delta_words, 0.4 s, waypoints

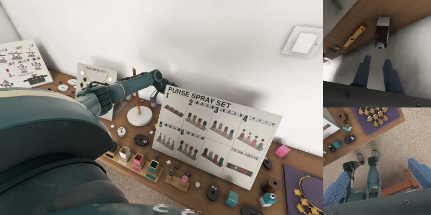R 410 212 10, 0 100 0, 74 0 -67, 110. L 100 520 627, 65 75 11, -18 0 98, 25. Base. Head 42 42. Camera 625, 0 67 74, 100 0 0

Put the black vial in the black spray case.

R right 0 L down 25 tipaway 0 E500500
